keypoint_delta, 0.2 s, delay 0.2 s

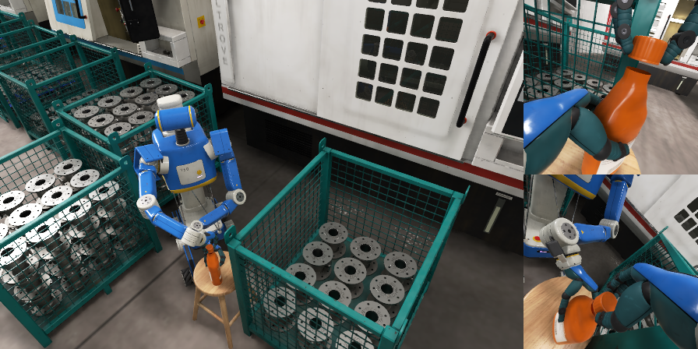R -353 1437 1190, 0 100 0, 56 0 83, 30, tips 15 21 124, 24 67 125, 5 66 125. L -355 1576 1195, -1 57 -82, -100 0 1, 56, tips 15 -12 124, 21 -83 125, 4 -82 125. Base. Camera 2148, -4 63 77, 100 6 0

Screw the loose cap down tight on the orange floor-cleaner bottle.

R500512501508499511492499487t503531490i497482494m500486494 L500500500514500500486500500t502468493i500522497m500513497 B500500500
